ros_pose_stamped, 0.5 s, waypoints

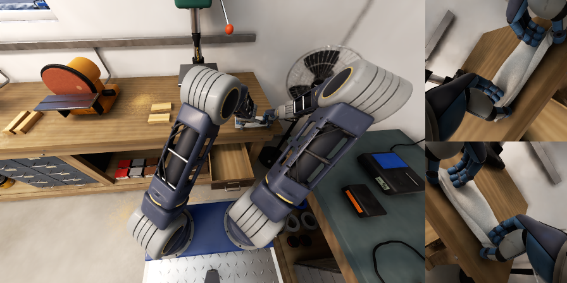R 678 -360 913, 3 0 -100, 98 17 3, 23, tips 13 14 105, 18 51 105, 3 49 105, -10 48 102. L 677 -218 913, 4 -1 -100, -99 15 -4, 22, tips 12 -14 105, 18 -49 106, 3 -48 105, -11 -49 102. Camera 135 -7 1492, 60 -5 -80, -9 -100 0
right_pose: {position: {x: 0.6784, y: -0.3601, z: 0.9134}, orientation: {x: 0.644, y: 0.765, z: 0.010, w: 0.014}}
right_gripper: {position: 0.0231}
right_thumb: {thumb_x: 0.0132, thumb_y: 0.0140, thumb_z: 0.1053}
right_index: {index_x: 0.0181, index_y: 0.0505, index_z: 0.1051}
right_middle: {middle_x: 0.0031, middle_y: 0.0489, middle_z: 0.1054}
right_ring: {ring_x: -0.0105, ring_y: 0.0483, ring_z: 0.1025}
left_pose: {position: {x: 0.6766, y: -0.2179, z: 0.9133}, orientation: {x: -0.652, y: 0.758, z: -0.014, w: 0.011}}
left_gripper: {position: 0.0218}
left_thumb: {thumb_x: 0.0120, thumb_y: -0.0142, thumb_z: 0.1050}
left_index: {index_x: 0.0178, index_y: -0.0486, index_z: 0.1058}
left_middle: {middle_x: 0.0033, middle_y: -0.0485, middle_z: 0.1053}
left_ring: {ring_x: -0.0108, ring_y: -0.0487, ring_z: 0.1022}

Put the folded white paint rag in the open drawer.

right_pose: {position: {x: 0.6836, y: -0.3605, z: 0.9084}, orientation: {x: 0.644, y: 0.765, z: 0.013, w: 0.016}}
right_gripper: {position: 0.0037}
right_thumb: {thumb_x: 0.0121, thumb_y: 0.0188, thumb_z: 0.1049}
right_index: {index_x: 0.0181, index_y: 0.0418, index_z: 0.1052}
right_middle: {middle_x: 0.0031, middle_y: 0.0401, middle_z: 0.1054}
right_ring: {ring_x: -0.0106, ring_y: 0.0380, ring_z: 0.1017}
left_pose: {position: {x: 0.6831, y: -0.2164, z: 0.9085}, orientation: {x: -0.653, y: 0.757, z: -0.015, w: 0.015}}
left_gripper: {position: 0.0013}
left_thumb: {thumb_x: 0.0128, thumb_y: -0.0185, thumb_z: 0.1047}
left_index: {index_x: 0.0180, index_y: -0.0379, index_z: 0.1040}
left_middle: {middle_x: 0.0033, middle_y: -0.0392, middle_z: 0.1055}
left_ring: {ring_x: -0.0109, ring_y: -0.0382, ring_z: 0.1023}
